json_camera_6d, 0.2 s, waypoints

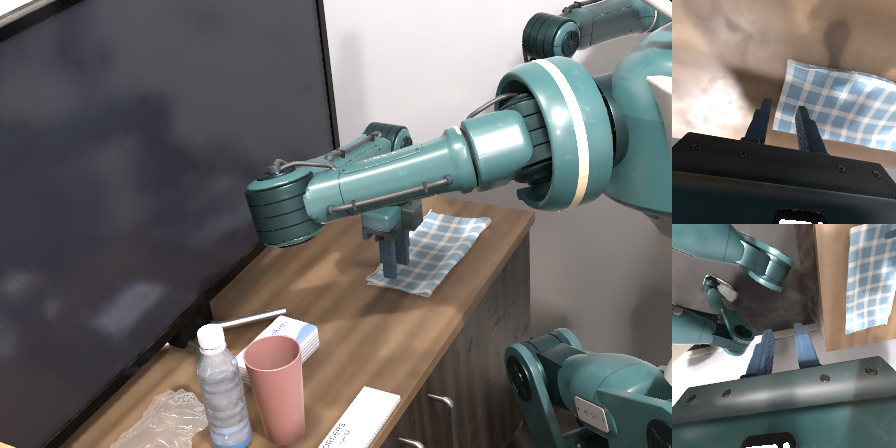R 312 -74 1493, 10 86 51, -87 -17 47, 26. L 94 62 1599, 10 85 51, 49 -49 72, 32. Camera 1421, -11 -86 -51
{"right": {"position": [0.312, -0.074, 1.493], "rotation": [-0.490, 0.485, -0.724, -0.866, -0.174, 0.469], "gripper": 0.026}, "left": {"position": [0.094, 0.062, 1.599], "rotation": [-0.864, -0.179, 0.471, 0.493, -0.491, 0.718], "gripper": 0.032}}

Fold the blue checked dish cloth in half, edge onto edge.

{"right": {"position": [0.312, -0.074, 1.493], "rotation": [-0.490, 0.485, -0.724, -0.866, -0.175, 0.469], "gripper": 0.026}, "left": {"position": [0.095, 0.064, 1.600], "rotation": [-0.863, -0.179, 0.473, 0.495, -0.490, 0.717], "gripper": 0.032}}
